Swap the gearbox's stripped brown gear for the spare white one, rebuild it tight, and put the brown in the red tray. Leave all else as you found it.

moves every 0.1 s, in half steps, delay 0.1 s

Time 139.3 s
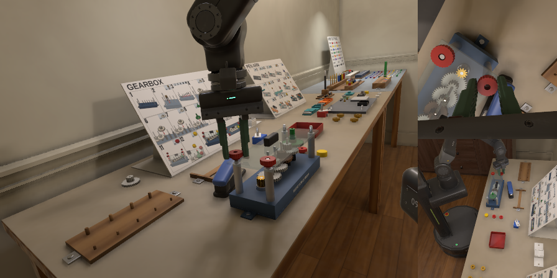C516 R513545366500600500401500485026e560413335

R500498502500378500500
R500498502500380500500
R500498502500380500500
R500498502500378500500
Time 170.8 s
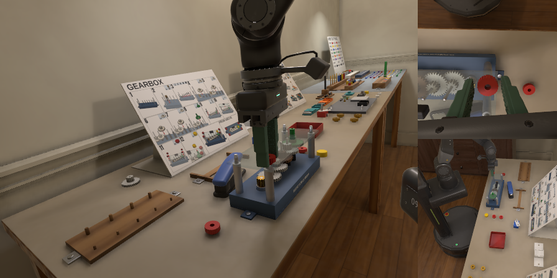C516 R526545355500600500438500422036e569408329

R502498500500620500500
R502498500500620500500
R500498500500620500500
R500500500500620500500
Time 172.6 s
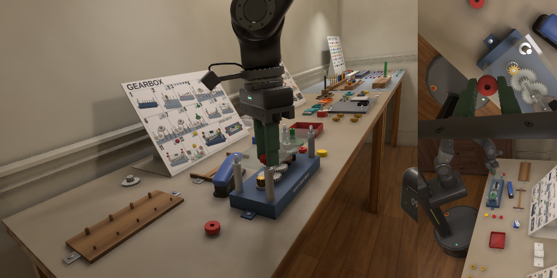C516 R526545355500600500466500594026e569408329

R502498500500380500500
R502498500500380500500
R502498500500380500500
R502498500500380500500
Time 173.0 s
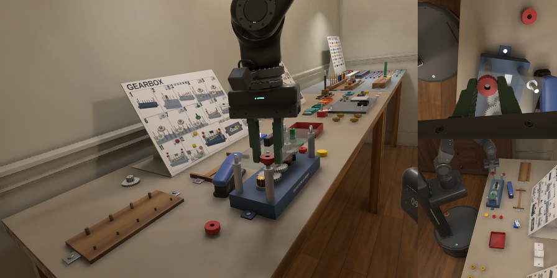C516 R526545355500600500406500533026e569408329

R502498500500380500500
R502498500500380500500
R502498500500378500500
R502498500500378500500
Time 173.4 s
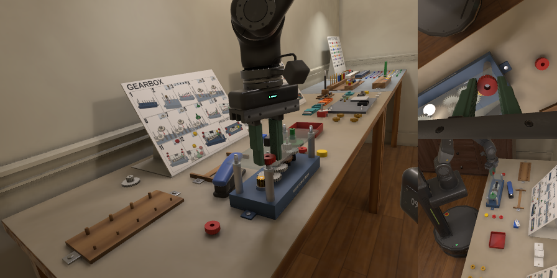C516 R526545355500600500415500447026e569408329

R502498500500380500500
R502498500500380500500
R502498500500380500500
R502498500500380500500
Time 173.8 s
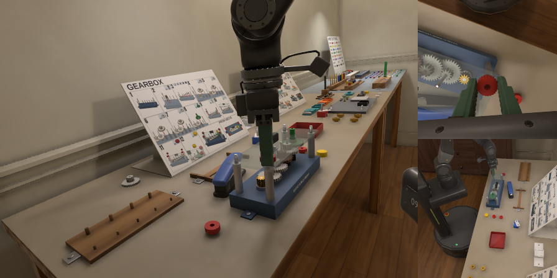C516 R526545355500600500488500401026e569408329

R502498500500380500500
R502498500500380500500
R502498500500380500500
R502498500500380500500
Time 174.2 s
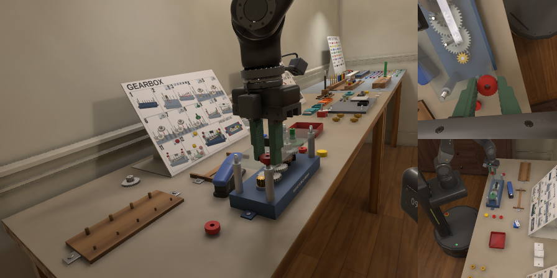C516 R526545355500600500570500428026e569408329

R502498500500378500500
R500496500500380500500
R500496500500380500500
R502494500500380500500
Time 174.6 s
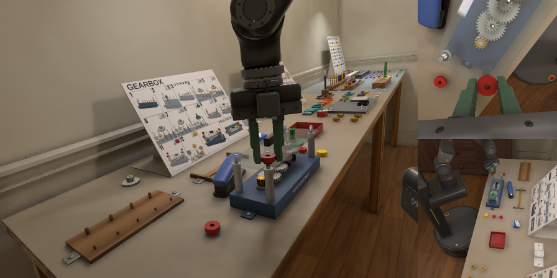C516 R526544355500600500600500510026e569408329

R502494500500388500500
R502496500500430502500
R500498500500474502500
hold
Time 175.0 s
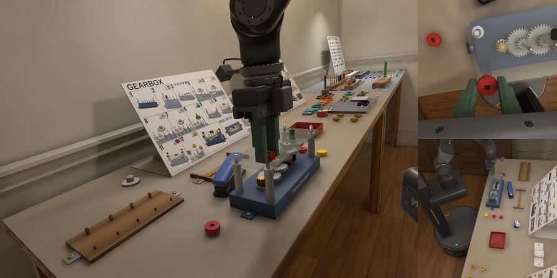C516 R526543355500600500567500574026e570408329

hold
R502482500500520500500
R500464498500542500500
R495456492500568500500
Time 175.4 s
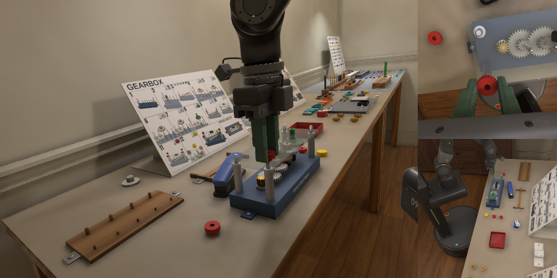C516 R526542356500600500569500572026e572407329

R486460483500588500500
R471474471500598500500
R460494462500600500500
R455510458500602500500
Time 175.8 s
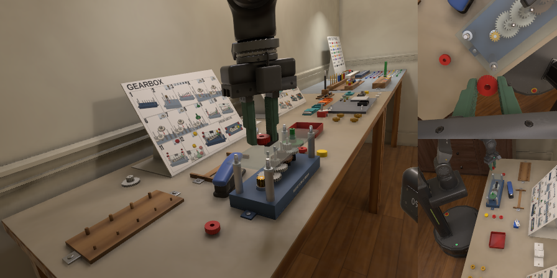C516 R523534352499600500598500520026e577405326

R457520458500602500500
R462530462498602500500
R469540469498602500500
R475550476500602502500
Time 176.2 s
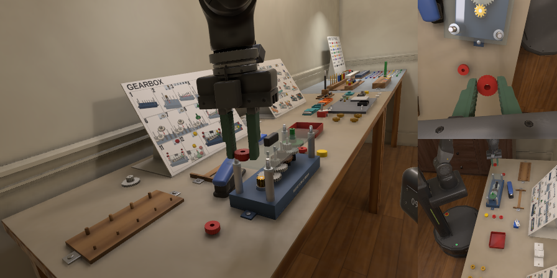C516 R513538343500600501585500448026e569408323

R482556482500602502500
R488560485500602502500
R491560491500602500500
R495562494500600500500
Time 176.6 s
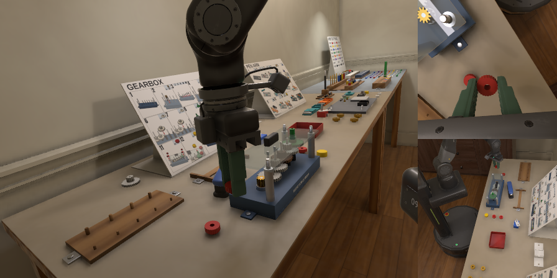C516 R509550339500600501526501403026e556414322

R498562496500598502500
R500560498500592502500
R502554500500578502500
R502542500498546500500
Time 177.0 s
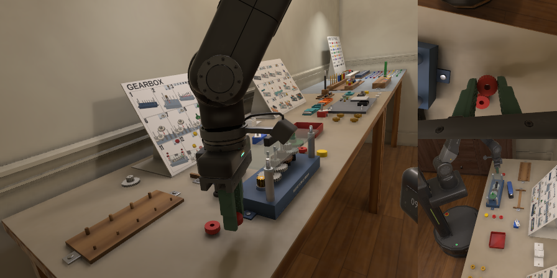C516 R508564338500600501456501410026e544422321

R502526500498518500500
R502512500
R502504500500500500514
R502500500500498500511
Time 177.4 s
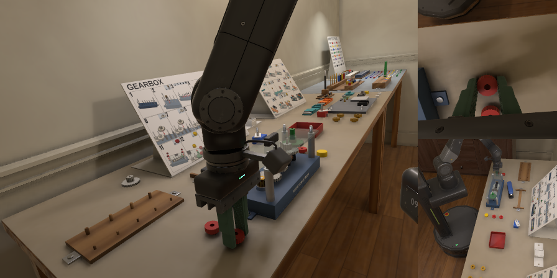C516 R508571338500600500437500422026e539426322

hold
hold
hold
hold
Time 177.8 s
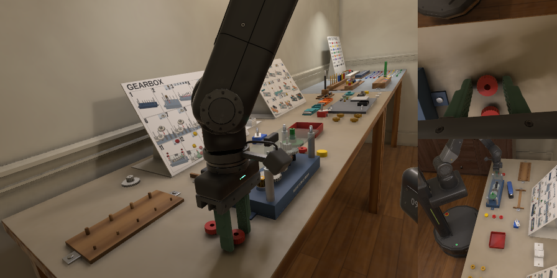C516 R508571338500600500438500422037e538426322

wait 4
R504498500
hold
hold
hold
R502472502500504502500
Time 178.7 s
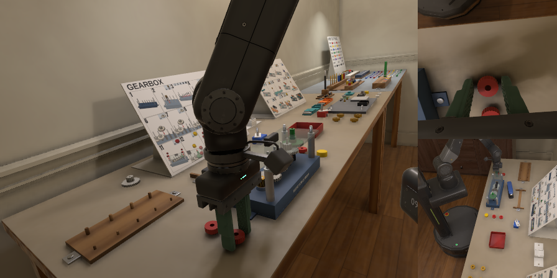C516 R508571338500600500438500422037e539426322

R502444504500514502500
R509422511500534500500
R514414521500552498490
R520414534500562500500
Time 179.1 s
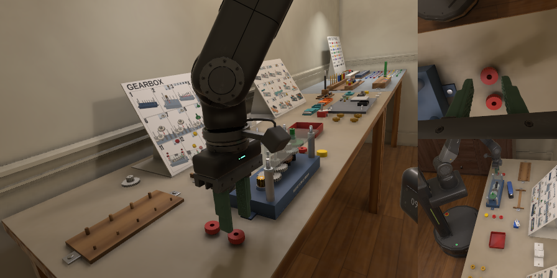C516 R509561339500600500429500430037e547420322

R527424545500564500500
R534436557500564500500
R539444568502564500500
R544456578502562498500
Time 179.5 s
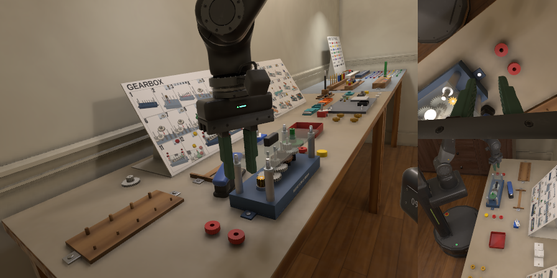C516 R514544349499600500405499470027e564410326

R549466583500562498500
R551476587500564500500
R552484589502564500500
R549496585502562500500
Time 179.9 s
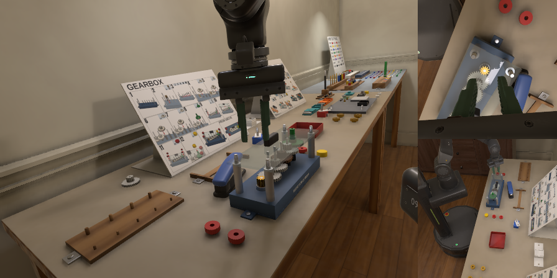C516 R524536366500600500401500517027e573407333

R544512578502560500500
R535530561500548500500
R523542544500532500500
R512542523502516498500
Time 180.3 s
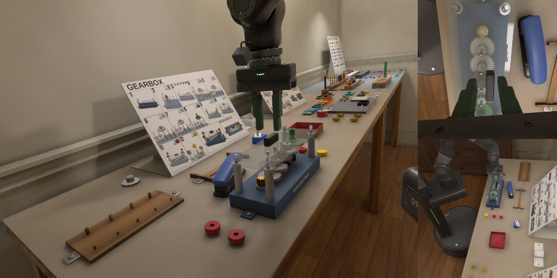C516 R533538383499600500417500556027e574408341

R507532507
R502518500
R502506500500500502479
hold
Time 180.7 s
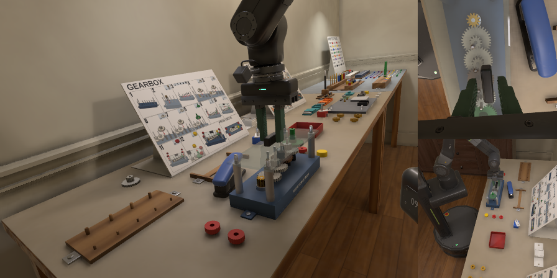C516 R535546386500600500422500562027e569411345

hold
R502500498
hold
hold
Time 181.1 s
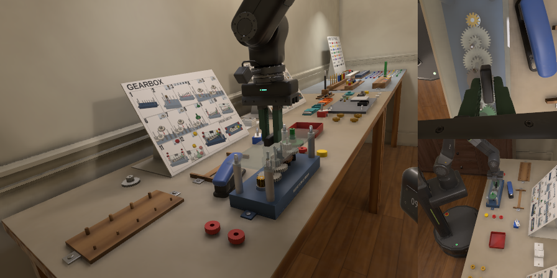C516 R535546386499600500422500562013e569411345

hold
hold
R500486498
R500472498
R502462498
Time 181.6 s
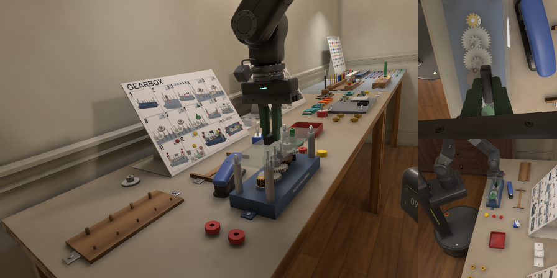C516 R535544386500600500422500562013e570411345

R500458500
R491460511
R476470525
R457490547
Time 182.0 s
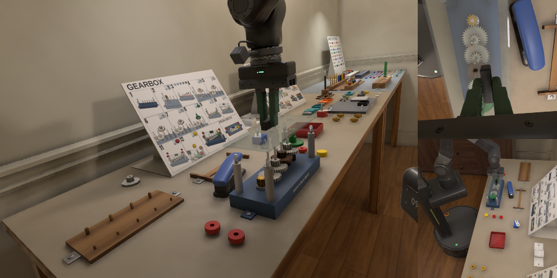C516 R533536388499600500422500562013e575408342

R439508567
R430518578
R426520580
R426518580502500500500
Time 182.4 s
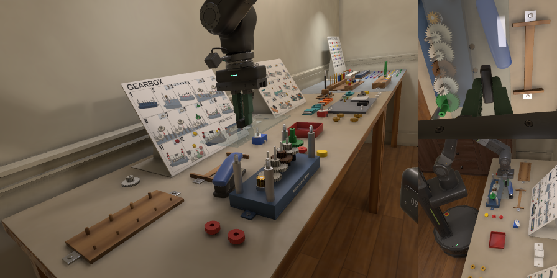C516 R520538402500600500422500562013e566414350

R428520578
R432526576
R439536569
R457552549
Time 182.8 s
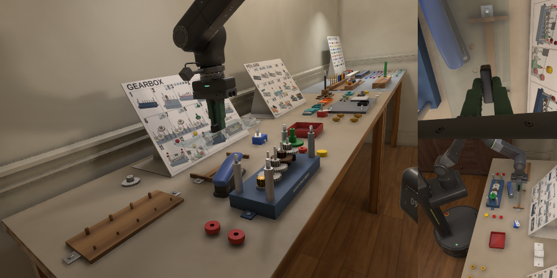C516 R504544419501600500422500562013e553426362

R478566524
R493576507
R500578500
R502558498
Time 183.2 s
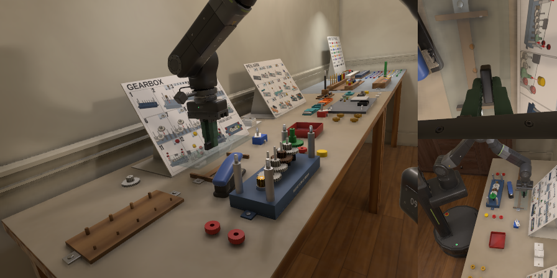C516 R500559425500600500422500562013e544437370

R502534498
R502512496
R502504496500500500515
hold
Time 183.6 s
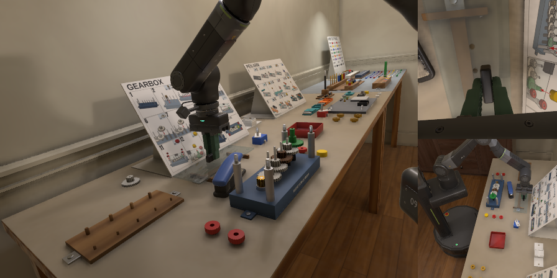C516 R499566425500600500422500562013e541442372

hold
hold
hold
hold
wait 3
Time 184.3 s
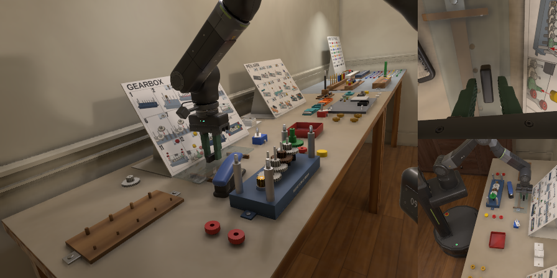C516 R499566424500600500422500562028e541442372

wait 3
R502472498
R504444496
R515426490
R530428483500500500503
R555434472
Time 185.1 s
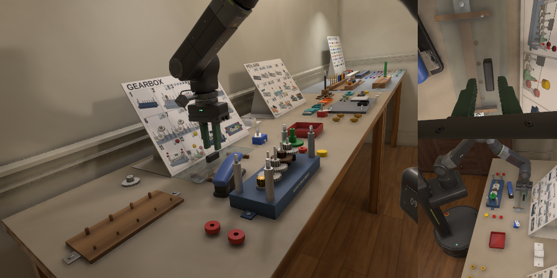C516 R501557424500600500422500562028e545436369

R576444462
R588450456
R592456454500500500503
R594460454500500500495
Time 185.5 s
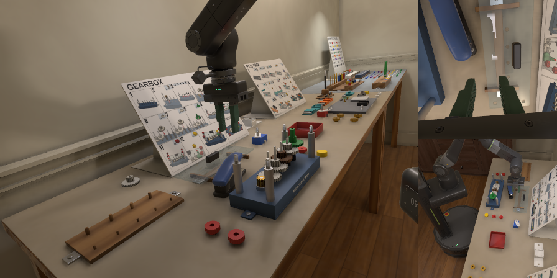C516 R515544417500600500422500562031e557423362

R594462454
R594468454
R591476452
R582494457
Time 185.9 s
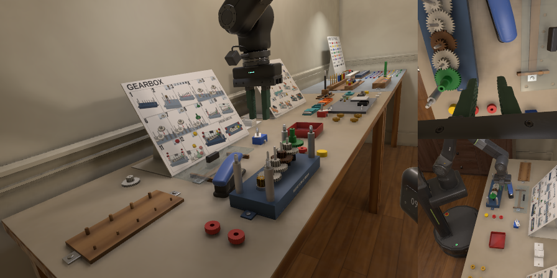C516 R535537407499600501422499562026e572412353

R569514467
R544538479
R523552488
R507550493
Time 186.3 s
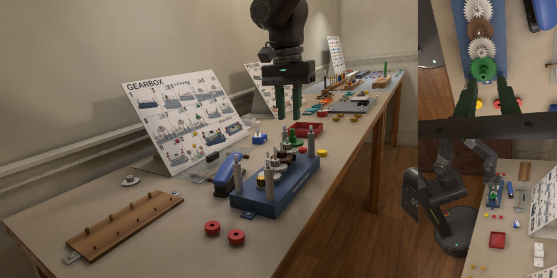C516 R549539400499600501422499562026e579409349

R502536498
R500518498
R500506498
hold
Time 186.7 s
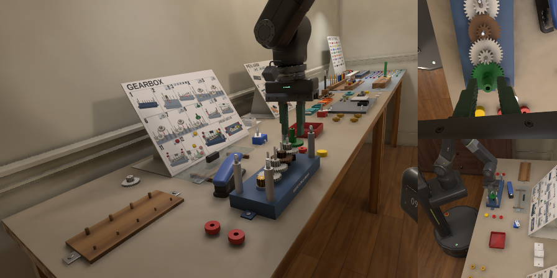C516 R550548400500600500422500562026e574412354

hold
R500498500500500500474
hold
R502500498
hold
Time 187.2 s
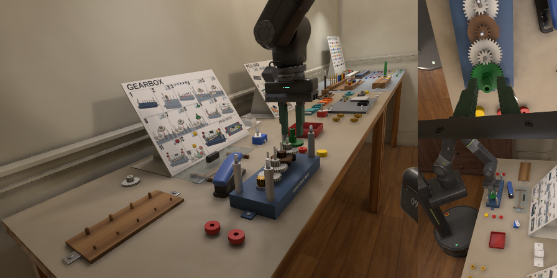C516 R550548400500600500422500562016e574412354

hold
hold
R502478498
R502456498
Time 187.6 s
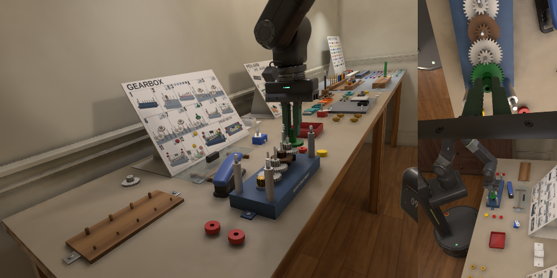C516 R550547400500600500422500562010e574412354

R500440498
R498436500
R483448512
R467468528
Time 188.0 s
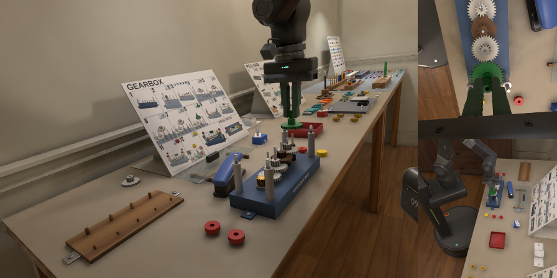C516 R550535400500600500422499562010e581408347

R445496546
R430520558
R430544556
R441562547
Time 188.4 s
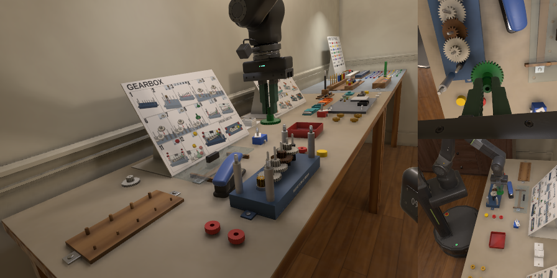C516 R537536410500600500422500562010e575411353

R457582535
R472596523
R485596514
R494584505
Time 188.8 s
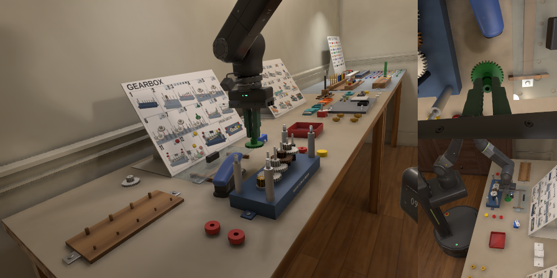C516 R529554418500600500422501562010e561423365

R500556500
R502532498
R502514498
R502504498500500500515
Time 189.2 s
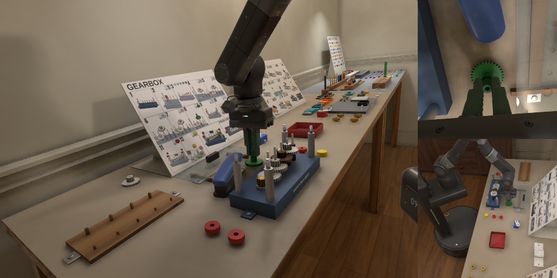C516 R528565418500600500422500562010e554430371

R502500498
hold
hold
hold
hold
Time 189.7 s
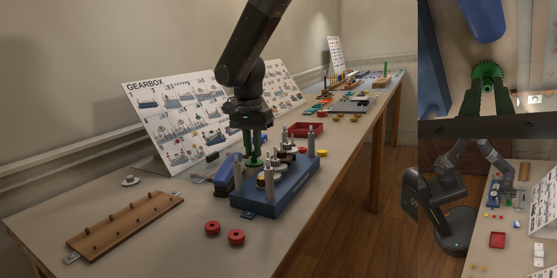C516 R528566418500600500422500562026e554431372

hold
hold
R502470498
R504440496
R510422485
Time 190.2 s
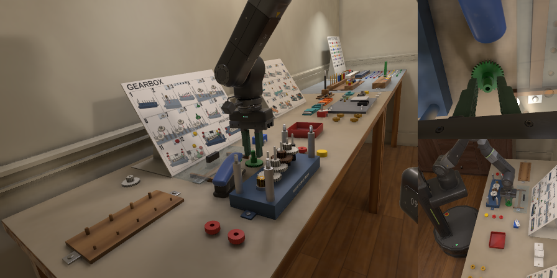C516 R528564418500600500422500562025e555429371

R521422468500500500503
R536426446
R549434428
R556446420
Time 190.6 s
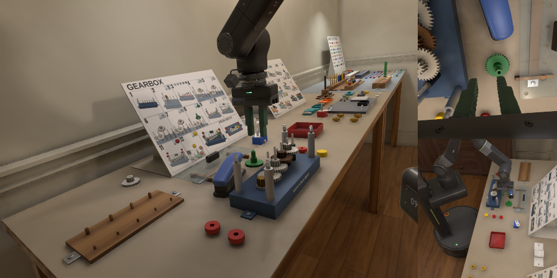C516 R532548412500600500422500562029e565418360

R554458422
R543484435
R531512454
R516544476
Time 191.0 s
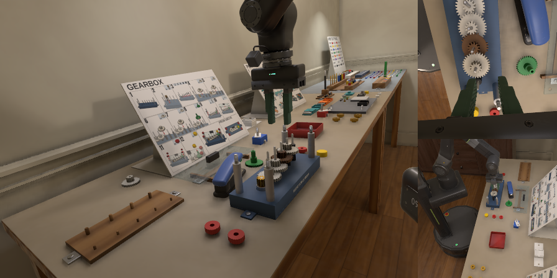C516 R543539396500600501422499562028e576409347

R505566491
R500560498
R500540500
R502520498
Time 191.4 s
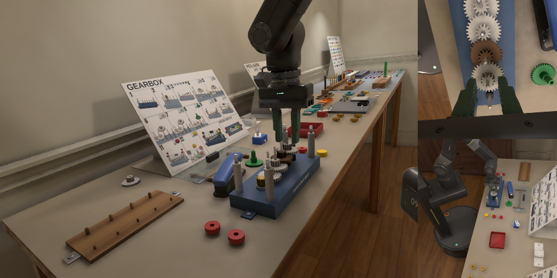C516 R545551393500600500422500562028e570413352

hold
R502500498
R500498500500500500479
hold
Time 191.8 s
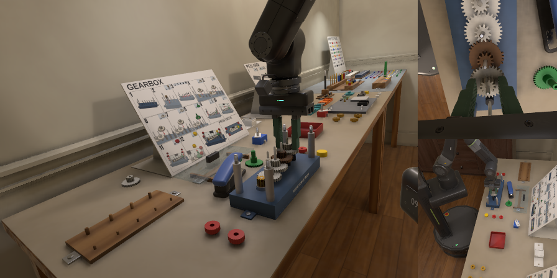C516 R545553393500600500422500562028e568414354

hold
R502500498
hold
hold
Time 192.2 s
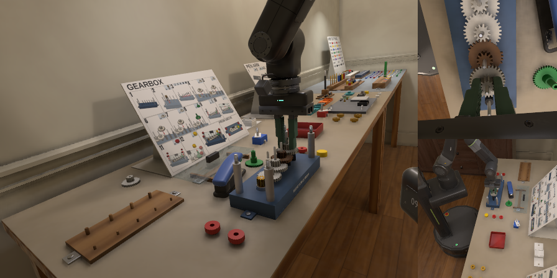C516 R545553393500600500422500562016e568414354

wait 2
R502480498
R502460498
R502446498
R502442498
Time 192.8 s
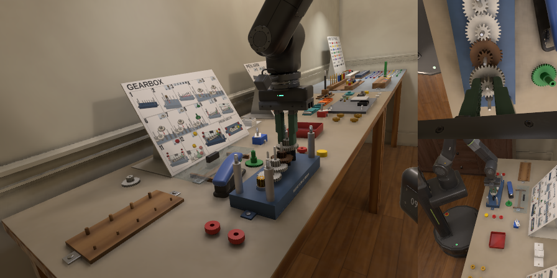C516 R545549393500600500422500562016e571412351

R500442502
R499448510
R496466537
R493484565
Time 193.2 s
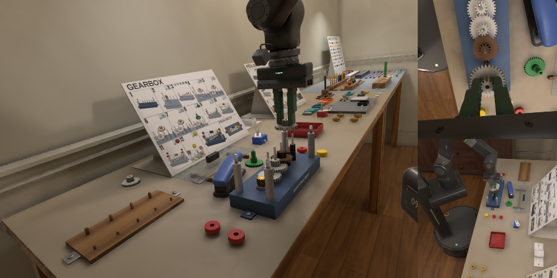C516 R545537394500600500422500562016e579408345

R487498590
R486506598
R490518592
R491530581
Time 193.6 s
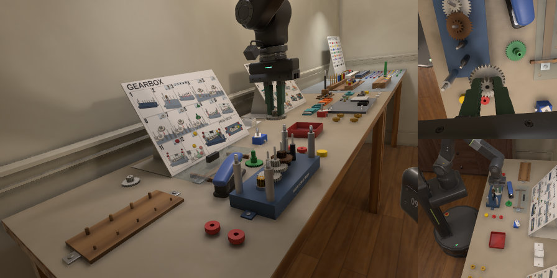C516 R543536412500600499422501562016e575412355

R491546567
R494562553
R496580537
R499590524
